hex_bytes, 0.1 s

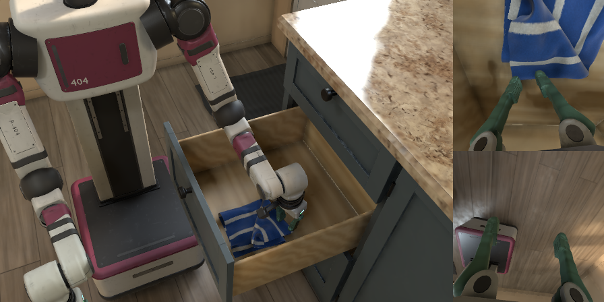R -326 972 348, 0 100 0, -92 0 -39, 100. L 183 1036 666, 7 100 7, -68 0 73, 26. Camera 1506, 1 74 67, 100 -1 0

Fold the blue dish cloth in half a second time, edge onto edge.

8008008008008008000007FF7FD81F8027E1805BD3
